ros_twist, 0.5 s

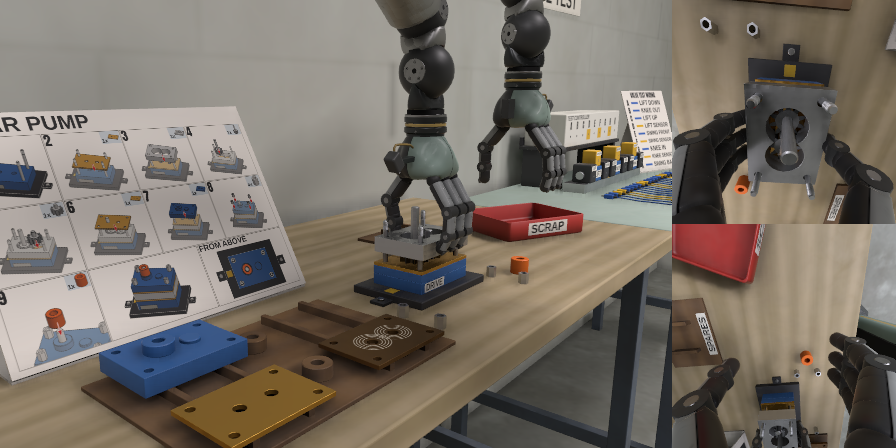R 414 -236 143, 0 0 -100, -100 1 0, 103, tips 0 -61 145, 23 59 147, 0 59 147, -23 59 147. L 444 3 80, 0 0 -100, 100 -1 0, 78, tips 0 50 145, 23 -45 147, 0 -45 147, -23 -45 147. Base. Camera -32 737 287, 65 -73 -21, -75 -66 -1

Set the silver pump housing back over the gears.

right_twist: {linear: {x: 0.000, y: 0.000, z: 0.000}, angular: {x: 0.00, y: 0.00, z: 0.00}}
right_gripper: {position: 0.104}
right_thumb: {thumb_x: 0.000, thumb_y: 0.000, thumb_z: 0.000}
right_index: {index_x: 0.000, index_y: 0.000, index_z: 0.000}
right_middle: {middle_x: 0.000, middle_y: 0.000, middle_z: 0.000}
right_ring: {ring_x: 0.000, ring_y: 0.000, ring_z: 0.000}
left_twist: {linear: {x: -0.001, y: 0.002, z: -0.024}, angular: {x: 0.00, y: 0.00, z: 0.00}}
left_gripper: {position: 0.063}
left_thumb: {thumb_x: 0.000, thumb_y: 0.000, thumb_z: 0.000}
left_index: {index_x: 0.000, index_y: 0.000, index_z: 0.000}
left_middle: {middle_x: 0.000, middle_y: 0.000, middle_z: 0.000}
left_ring: {ring_x: 0.000, ring_y: 0.000, ring_z: 0.000}
cmd_vel: {linear: {x: 0.000, y: 0.000}, angular: {z: 0.000}}
